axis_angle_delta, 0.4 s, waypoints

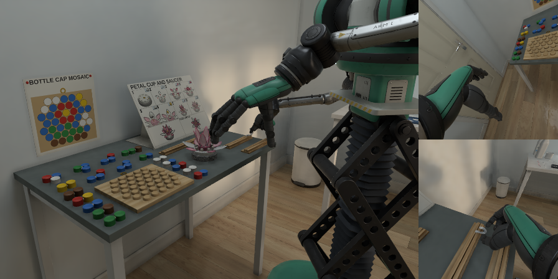R 246 -480 56, 46 -33 -82, -59 -81 -1, 11, tips 15 28 124, 15 65 125, 7 43 74, -10 40 66, -22 39 59. L 415 292 277, 14 1 -99, -99 -4 -14, 96, tips 15 12 123, 21 -106 124, 4 -106 125, -13 -107 122, -28 -104 102. Base. Camera 509 880 476, -4 -95 -32, -100 4 1

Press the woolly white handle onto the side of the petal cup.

right position: 0.0 0.0 0.0; gripper: 0.6; thumb: 0.0 0.4 0.0; index: 0.0 -0.5 0.0; middle: 0.0 0.0 0.0; ring: 0.0 0.0 0.0; little: 0.1 0.0 0.1
